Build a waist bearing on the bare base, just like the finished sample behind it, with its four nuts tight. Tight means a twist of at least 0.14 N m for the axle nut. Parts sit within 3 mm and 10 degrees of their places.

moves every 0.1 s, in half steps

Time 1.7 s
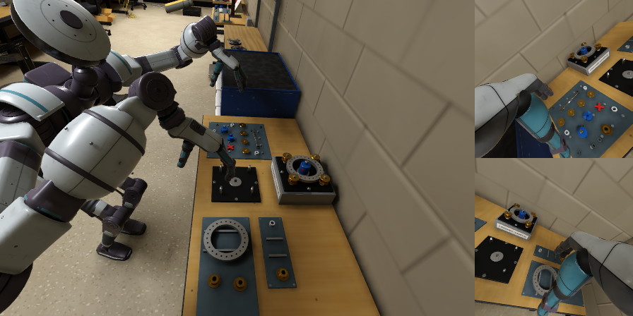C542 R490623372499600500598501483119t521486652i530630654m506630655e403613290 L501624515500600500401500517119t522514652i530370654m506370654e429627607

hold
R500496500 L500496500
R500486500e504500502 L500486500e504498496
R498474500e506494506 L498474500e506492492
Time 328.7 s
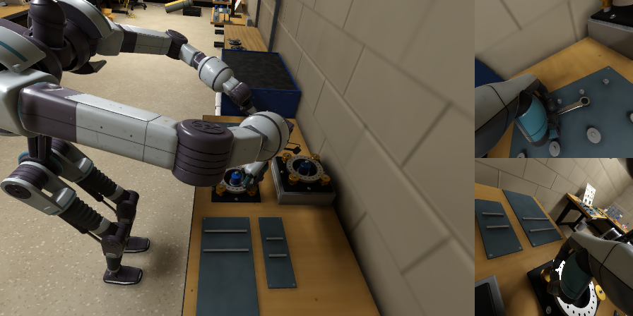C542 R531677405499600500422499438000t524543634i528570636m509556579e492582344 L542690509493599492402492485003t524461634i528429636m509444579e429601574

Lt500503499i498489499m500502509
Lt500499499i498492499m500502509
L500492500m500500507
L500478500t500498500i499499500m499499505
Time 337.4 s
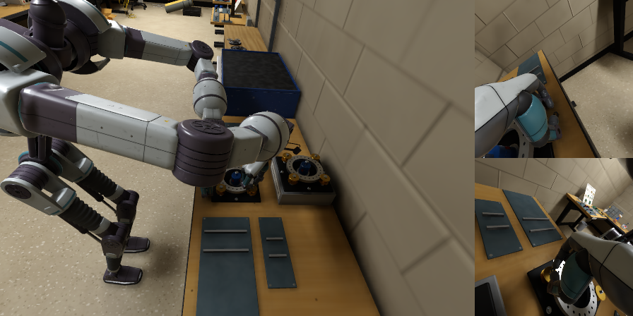C542 R531677405499600500422499438000t524543634i528570636m509556579e492582343 L487690408500600500495500600009t524463633i526421635m508446593e465602540

hold
L500504500500508502500
L500508500500516502500
L500510500500516500500
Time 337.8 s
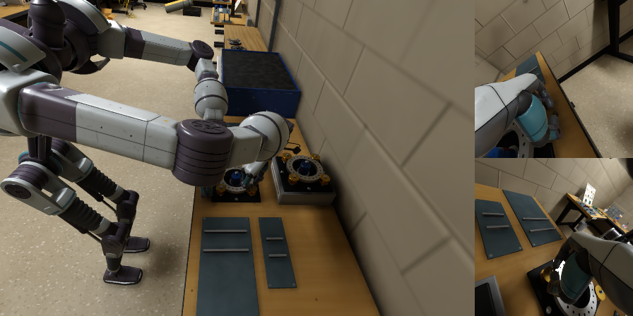C542 R531677405499600500421499438000t524543634i528570636m509556579e492582343 L487691408500600500500500600009t524463633i526421635m508446593e465602539

L498508500500510500500
hold
hold
hold
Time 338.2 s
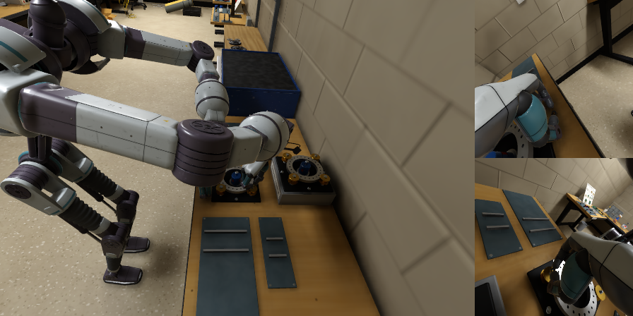C542 R531677405499600500422499438000t524543634i528570636m509556579e492582343 L486692408500600500504500600009t524463633i526421635m508446593e466602538

Lt500498500i500503500
Lt500497500i501505500
hold
Lt500497500i501505500
Lt500497500i500505500
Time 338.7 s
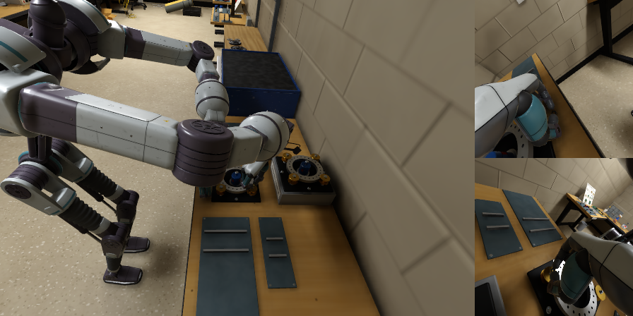C542 R531677405499600500422499438000t524543634i528570636m509556579e492582343 L487692408500600500504500600004t524460634i527426635m508446593e466602538

Lt500497500i500505500
Lt500496500i500505500
Lt500496500i501505500
Lt500499499i500502499
